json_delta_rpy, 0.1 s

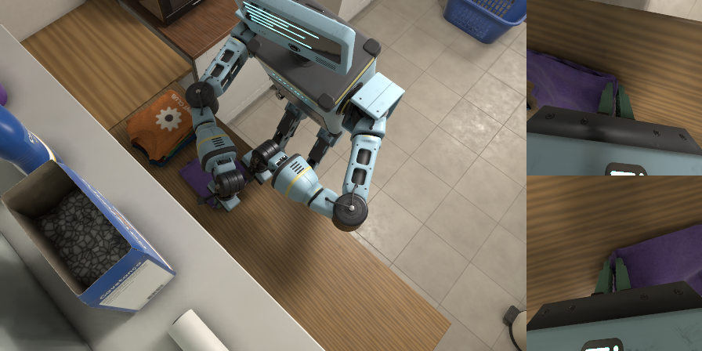R 557 52 929, 18 -20 -96, -8 -98 19, 8. L 410 63 928, 18 -20 -96, 7 98 -19, 7. Base. Camera 752 430 2134, -29 -26 -92, -69 72 2

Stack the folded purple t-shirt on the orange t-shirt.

{"right": {"position": {"x": -0.2, "y": -4.7, "z": 14.2}, "rotation": {"roll": 0.8, "pitch": 0.1, "yaw": 0.0}, "grip": 0.06}, "left": {"position": {"x": 0.0, "y": -4.1, "z": 14.8}, "rotation": {"roll": 0.8, "pitch": 0.1, "yaw": -0.2}, "grip": 0.06}}
